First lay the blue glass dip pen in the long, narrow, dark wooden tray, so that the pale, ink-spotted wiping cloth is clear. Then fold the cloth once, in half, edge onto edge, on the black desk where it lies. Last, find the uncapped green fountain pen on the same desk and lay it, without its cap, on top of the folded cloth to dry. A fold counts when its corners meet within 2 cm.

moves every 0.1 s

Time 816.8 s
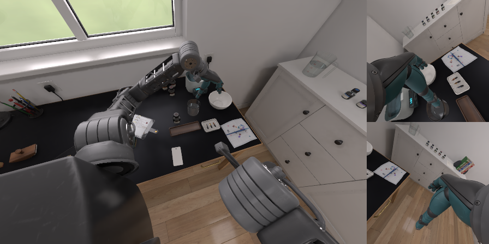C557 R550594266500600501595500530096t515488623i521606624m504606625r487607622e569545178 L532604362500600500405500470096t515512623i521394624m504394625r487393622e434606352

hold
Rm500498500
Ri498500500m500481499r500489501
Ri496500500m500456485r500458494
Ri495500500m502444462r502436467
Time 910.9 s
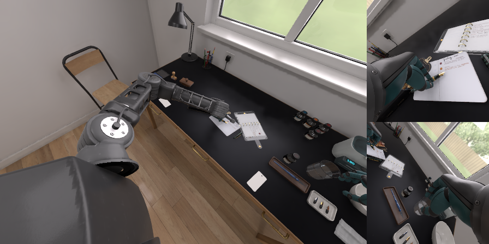C557 R644620260520596520524476594030t515524624i521569625m504570625r487570622e570581162 L562666362500600500442500418002t515466625i516442626m506456573r490460565e460594360

Lt501488496m500500497r500500497
Lt501487496i502512496m500500497r500500497
Lm500500497r500500497
Lm500500497r500500497
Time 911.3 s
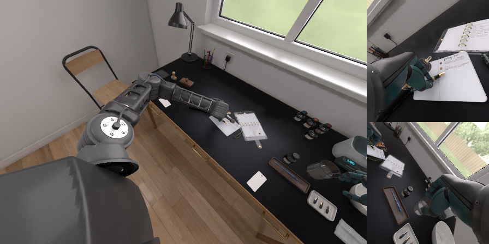C557 R644620260520596520524476594030t515524624i521569625m504570625r487570622e570581162 L562666362500600500442500418001t515466624i516443625m506456569r490460561e460594360

hold
Li502511496m500500497r500499497
L500495500
L500486500
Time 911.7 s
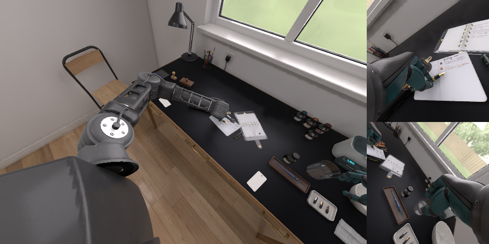C557 R644620260520596520524476594030t515524624i521569625m504570625r487570622e570581162 L562665362500600500442500418001t515466624i516443625m506456567r490459558e460594360

L501475500m500500497r500499498
L501466500
L504460499
L508458497t502487496m500499498r499499499
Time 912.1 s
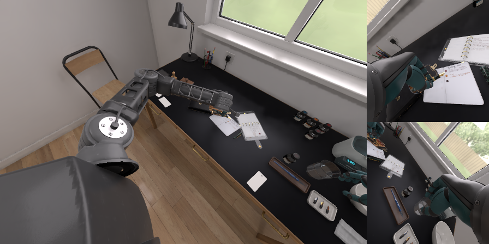C557 R644620260519596520524476594030t515524624i521569625m504570625r487570622e570581162 L563650362500600500442500418001t515466624i516443625m507456564r490458556e459590361

L512461495
L514465494
L514471494
L512477495
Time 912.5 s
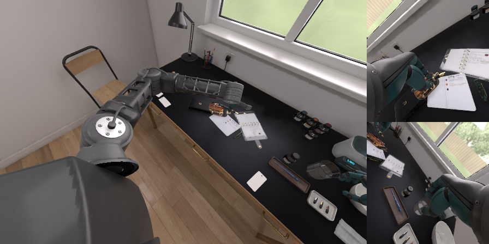C557 R644620260520596520524476594030t515524624i521569625m504570625r487570622e570581162 L568636360500600500442500418002t515466624i516443625m507455563r489457556e464588361

L509483496
L507487498e507495500
L504492499
hold
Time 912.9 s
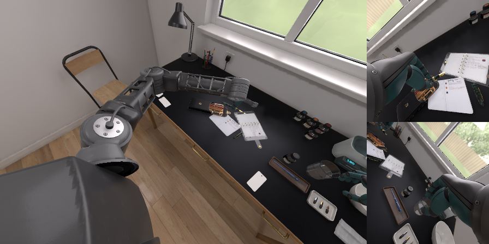C557 R644620260520596520524476594030t515524624i521569625m504570625r487570622e570581162 L571631359500600500442500418002t515466624i516443625m507455563r489457556e467587361

L500500499
hold
hold
B501500498
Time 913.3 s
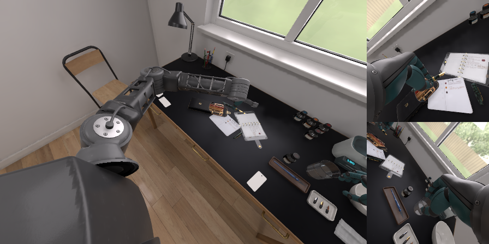C557 R644620260520596520524476594030t515524624i521569625m504570625r487570622e570581162 L571631359500600500442500418002t515466624i516443625m507455563r489457556e467587361

B502501491
B504502481
B507503470
B510505460
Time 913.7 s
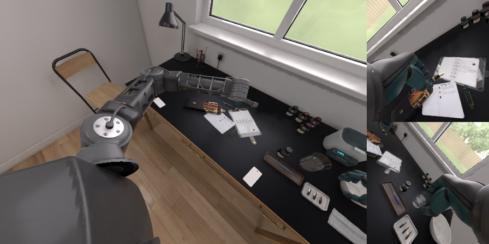C557 R646620258520596519525476594030t515524624i521569625m504570625r487570622e572581163 L575632359500600500441500419002t515466625i516443625m507455563r489457556e469588362

B512507451
Lt503486496i501510497 B513508443
B515509436
B516511430
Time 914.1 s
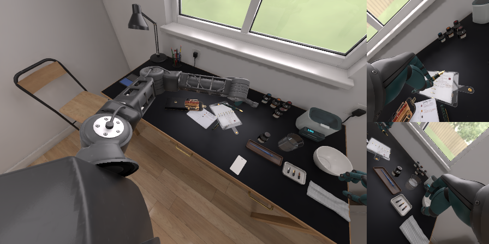C557 R648620255520596519526476593030t515524624i521569625m504570625r487570622e573581161 L578632356499600500440500420001t516464624i516442626m507455563r489457556e470588360

B516513425
Lt501489496i502512495 B517515421
B517516419
B516517418
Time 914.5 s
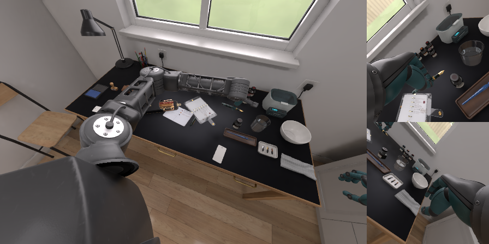C557 R645620255520596519527476593030t515524624i521569625m504570625r487570622e568581162 L576632357499600500439500421001t516465624i516443625m507455563r489457556e467588361

B514518419
L499500500 B513519421
B512518424
B510518428
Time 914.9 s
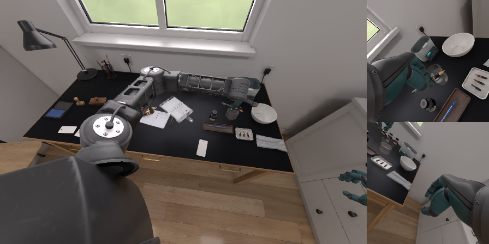C556 R646620257520596519526476593030t515524624i521569625m504570625r487570622e571581163 L575632358499600500441500420001t516465624i516443625m507455563r489457556e468588361

B507517434
B506515441
B505512448
B503510457
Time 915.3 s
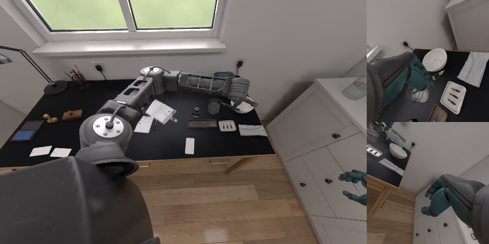C557 R645621255520596520525476594030t515524624i521569625m504570625r487570622e571582160 L573632355499600500441500419001t516465624i516443625m507455563r489457556e467588358

B502508467
B502506477
B501504487
Lt500488496i502511497
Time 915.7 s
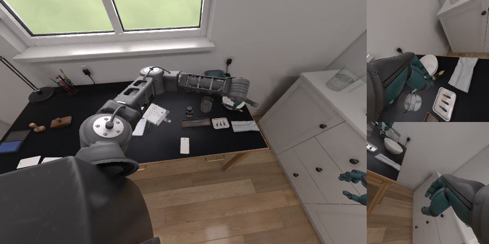C557 R644620260520596520524476594030t515524624i521569625m504570625r487570622e570581162 L571631359499600501442500418001t516465624i516443625m507455563r489457556e468587361

hold
hold
hold
hold
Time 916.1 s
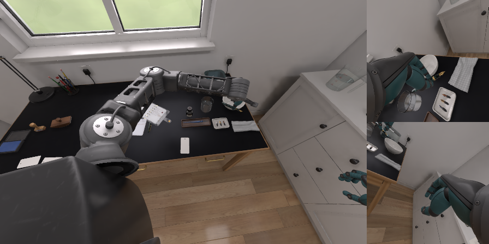C557 R644620260520596520524476594030t515524624i521569625m504570625r487570622e570581162 L571631359500600500442500418001t516465624i516442626m507455563r489457556e468587361

hold
L505503498500496500500
L510505496500492500500
L516507492500488500500
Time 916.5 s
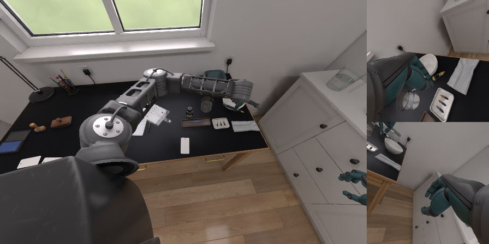C557 R644620260519596520524476594030t515524624i521569625m504570625r487570622e570581162 L574632358500600500449500414001t516465624i516442626m507455563r489457556e471588360

L519509492500485500500
L521512491500484500500
L522512491500483500500
L523511490500483499500
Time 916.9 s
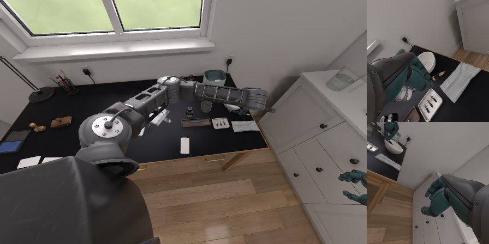C557 R644620260520596520524476594030t515524624i521569625m504570625r487570622e570581162 L583637354499600500471499404001t516465624i516442626m507455563r489457556e485593354

L522512490500483499500
L519516491501486500500
L516520493501490500500
L512523495500495500500
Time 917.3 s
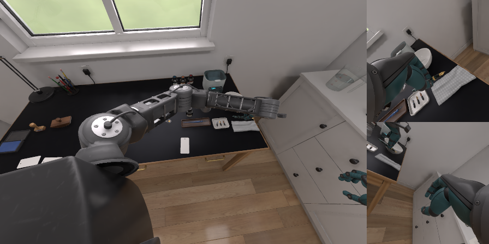C557 R644620260520596520524476594030t515524624i521569625m504570625r487570622e570581162 L591645351500600500489500401001t516465624i516442626m507455563r489457556e497597345

L509524496
L506519498e505504494
L503513499e503501497
L502506499
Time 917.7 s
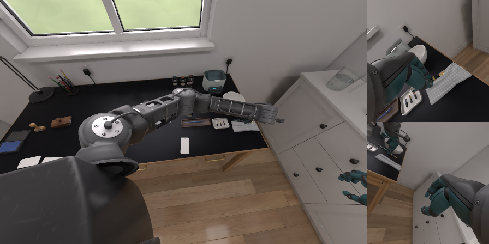C557 R644620260520596520524476594030t515524624i521569625m504570625r487570622e570581162 L593652350500600500490500401001t516465624i516442626m507455563r489457556e500599342

hold
hold
hold
L509507502501498500500
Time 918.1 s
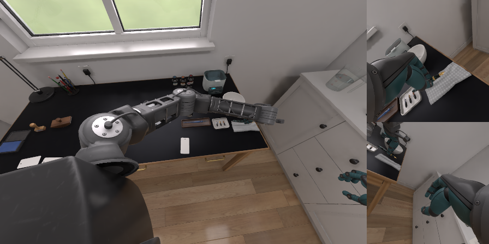C557 R644620260519596520524476594030t515524624i521569625m504570625r487570622e570581162 L593652350500600500490500401001t515465624i516442626m507455563r489457556e500600341

L518514502501497500500
L521518501500497500500
L516519501500497499500
L508518501
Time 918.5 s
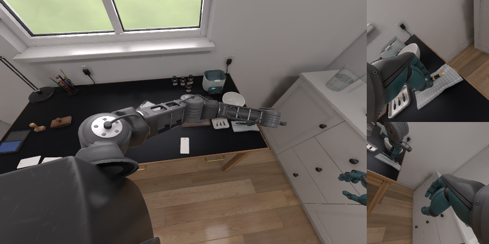C557 R644620260520596520524476594030t515524624i521569625m504570625r487570622e570581162 L601660350500600500495500400001t515465624i516442626m507455563r489457556e508601334

L502514501
L501507500
L500502500
L500500500
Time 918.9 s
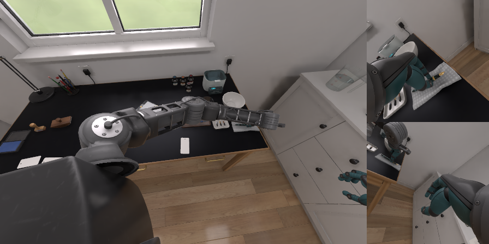C557 R644620260520596520524476594030t515524624i521569625m504570625r487570622e570581162 L601663350500600500495500400001t515465624i516442626m507455563r489457556e509602332

Li501512496
hold
L500503500
L500505500
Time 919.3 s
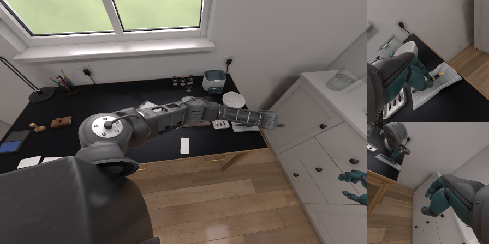C557 R644620260519596520524476594030t515524624i521569625m504570625r487570622e570581162 L601664350500600500495500400001t515465624i516442626m507455563r489457556e509602332

L500506500
L500506500
L500506500
L500505500i502513495
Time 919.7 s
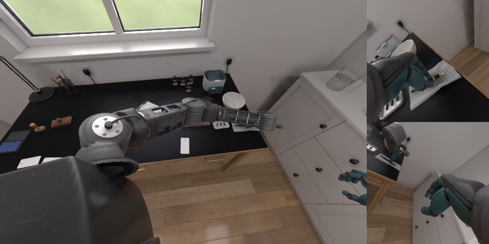C557 R644620260519596520524476594030t515524624i521569625m504570625r487570622e570581162 L601666350500600500495500400001t515465624i516442626m507455563r489457556e509603331

L500505500
L500500500
hold
hold
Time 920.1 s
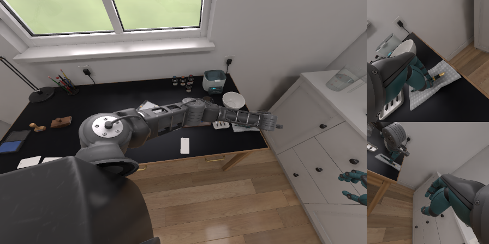C557 R644620260519596520524476594030t515524624i521569625m504570625r487570622e570581162 L601666351500600500495500400001t515465624i516443625m507455563r489457556e509603331

hold
hold
hold
L500499499
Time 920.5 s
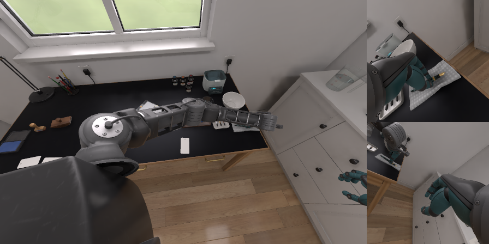C557 R644620260519596520524476594030t515524624i521569625m504570625r487570622e570581162 L601666351500600500495500400001t515465624i516443625m507455563r489457556e509603331

hold
L500499500
hold
hold
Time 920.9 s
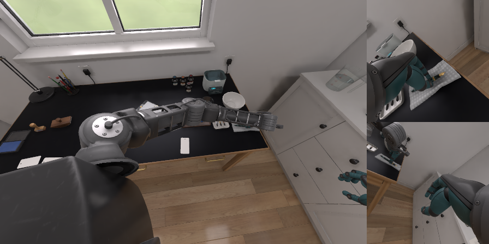C557 R644620260519596520524476594030t515524624i521569625m504570625r487570622e570581162 L601666350500600500495500400001t515465624i516443625m507455563r489457556e509603331

Li502512496
L500500500500500501500t500493498i501506498m500500502r501501502
L500499500t500504500i500495500m500501504r501502506
Lt500511500i499488500m500502509r501502506
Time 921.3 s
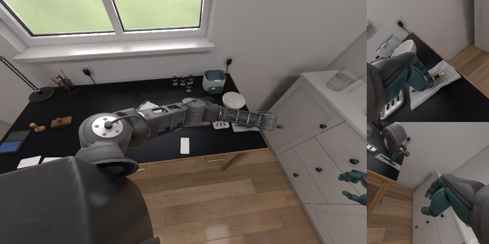C557 R644620260519596520524476594030t515524624i521569625m504570625r487570622e570581162 L601666350500600500495500400003t515467624i516441625m507456565r490459560e509603330

L500498500t500512500i499487500m500501506r500501506
Lr500501505
L500497500t500504500i500496500m500500502
L500495500t500501500
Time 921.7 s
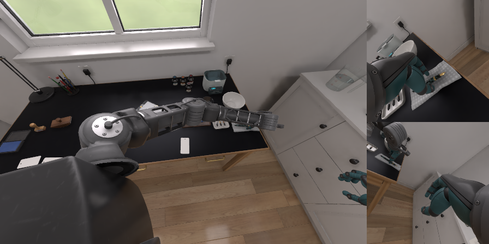C557 R644620260519596520524476594030t515524624i521569625m504570625r487570622e570581162 L601665350500600500495500400019t515477624i515429626m507457571r490460565e509603331

L500489500i500501500m500500502
L500483500m500500502
L499474499t500499500m500500502
L498467497501499500500
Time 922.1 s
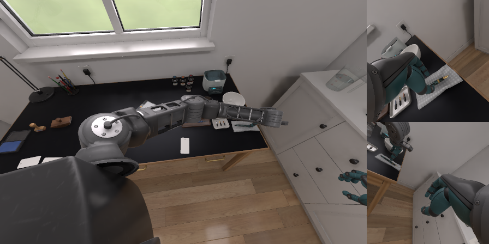C557 R644620260519596520524476594030t515524624i521569625m504570625r487570622e570581162 L601656350500600500495500400019t515477624i515430626m507457573r490460566e509601333

L493464487504498500500
L488467476507497500500
L485475469509497500500e498496504
L485482468509497500500
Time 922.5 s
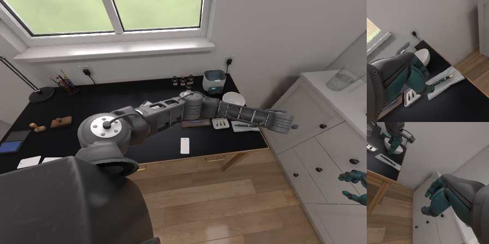C557 R644620260519596520524476594030t515524624i521569625m504570625r487570622e570581162 L596643340500599511498511401018t515476624i515430626m507457574r490460566e507599336

L486487473507497501500
L489490478506498501500
L492493484505498500500e504496498
L495495488503499500500e504493500
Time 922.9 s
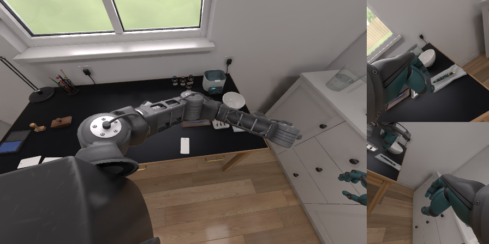C557 R644620260519596520524476594030t515524624i521569625m504570625r487570622e570581162 L591639332500598519502519402018t515476624i515430626m507457574r490460566e508598335

L497497494e503494501
hold
L500500500500499501500
hold
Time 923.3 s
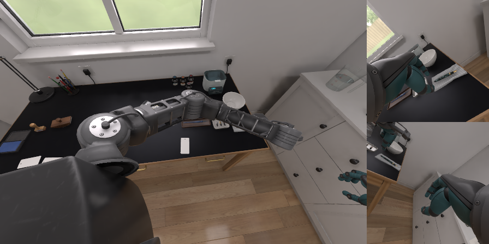C557 R644620260519596520524476594030t515524624i521569625m504570625r487570622e570581162 L591639331499598520502520402018t515476624i515430626m507457574r490460566e509597335

L501500500500500500500
hold
hold
hold
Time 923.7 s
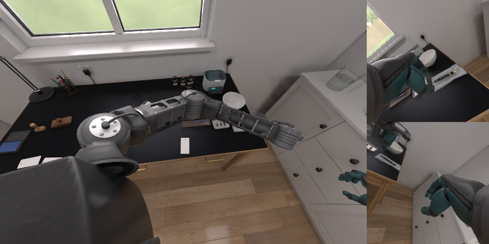C557 R644620260519596520524476594030t515524624i521569625m504570625r487570622e570581162 L591639331499598520502520402018t515476624i515430626m507457574r490460566e509597335

hold
hold
hold
hold
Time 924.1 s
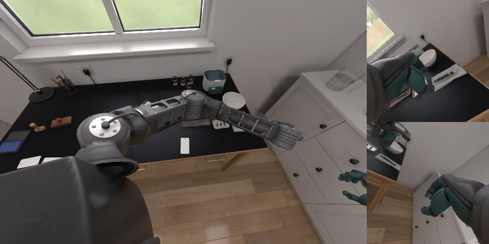C557 R644620260519596520524476594030t515524624i521569625m504570625r487570622e570581162 L591639331499598520502520402018t515476624i515430626m507457574r490460566e509597335

hold
hold
hold
hold
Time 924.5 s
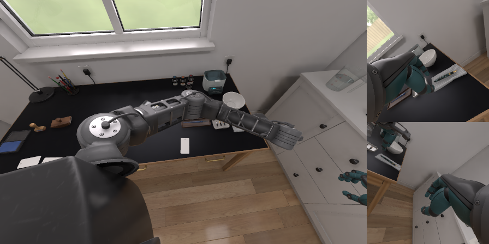C557 R644620260519596520524476594030t515524624i521569625m504570625r487570622e570581162 L591639331499598520502520402018t515476624i515430626m507457574r490460566e509597335

done
